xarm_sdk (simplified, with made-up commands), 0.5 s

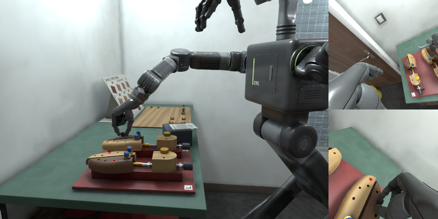R 621 -45 91, 0 0 -100, 98 -22 0, 6, tips 15 32 124, 16 62 126, 6 44 66, -10 42 58, -21 41 53. L 358 225 445, 0 0 -100, -100 -10 0, 96, tips 15 12 123, 21 -106 124, 4 -106 125, -13 -107 122, -28 -104 102. Base. Camera 589 769 361, -15 -96 -22, -99 16 0
right.set_servo_cartesian([620.9, -45.1, 91.2, 179.8, 0.1, 77.4])
right.set_gripper_position(49)
right.move_thumb(14.8, 32.3, 123.9)
right.move_index(15.6, 61.6, 125.7)
right.move_middle(6.3, 44.0, 65.7)
right.move_ring(-10.1, 41.6, 57.8)
right.move_little(-21.4, 41.2, 52.9)
left.set_servo_cartesian([358.1, 225.1, 444.9, 179.9, -0.2, -84.3])
left.set_gripper_position(850)
left.move_thumb(15.1, 12.0, 123.1)
left.move_index(21.1, -105.7, 124.2)
left.move_middle(4.0, -106.2, 125.3)
left.move_ring(-12.5, -106.9, 121.5)
left.move_little(-28.1, -104.4, 102.2)
base.move(0.0, 0.0, 0.0)

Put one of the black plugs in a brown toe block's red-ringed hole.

right.set_servo_cartesian([620.8, -44.9, 90.9, 179.8, 0.2, 77.4])
right.set_gripper_position(149)
right.move_thumb(14.8, 23.4, 124.7)
right.move_index(14.5, 66.6, 125.7)
right.move_middle(6.4, 44.1, 72.4)
right.move_ring(-10.1, 40.6, 61.8)
right.move_little(-21.5, 39.0, 58.2)
left.set_servo_cartesian([358.1, 225.2, 444.8, 179.8, -0.2, -84.3])
